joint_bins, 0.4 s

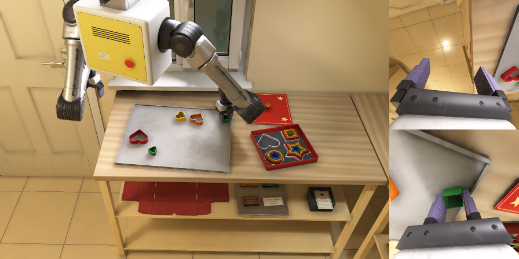R joints 3 47 -44 100 37 -70 -7, 322 -319 33, 0 0 -100, 72 -69 0, 37. L joints -42 -9 25 138 10 -96 -23, 111 324 148, 0 0 -100, 0 -100 0, 94. Torso joints 653. Base. Camera -1067 -747 1319, 66 29 -69, 40 -92 0

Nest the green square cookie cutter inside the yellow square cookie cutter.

128 128 128 128 128 128 128 86 128 128 128 128 128 128 128 255 128 128 128 128
